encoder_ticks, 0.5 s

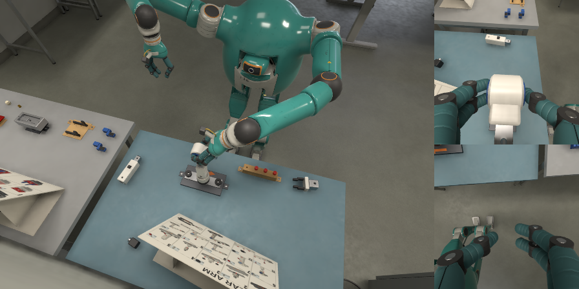R joints 98 114 -61 129 116 -93 133, 325 -363 302, 2 1 -100, -2 -100 -1, 24, tips 0 -21 146, 12 20 147, -12 20 147. L joints 113 31 -82 54 -49 61 -142, 608 -104 261, 0 -64 -76, -100 0 0, 41, tips 0 29 145, 12 -30 146, -12 -30 146. Torso joints 444. Base. Camera 979 79 967, -50 -16 -85, -29 96 -1
3161,3340,1358,3510,3370,986,3558,24,0,-21,146,12,20,147,-12,20,147,3329,2399,1117,2660,1488,2746,434,41,0,29,145,12,-30,146,-12,-30,146,444,0,0,2048

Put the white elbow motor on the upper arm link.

3161,3340,1358,3511,3371,986,3558,24,0,-21,146,12,20,147,-12,20,147,3322,2398,1116,2663,1484,2739,432,27,0,-2,132,12,-3,137,-12,-4,138,444,0,0,2048
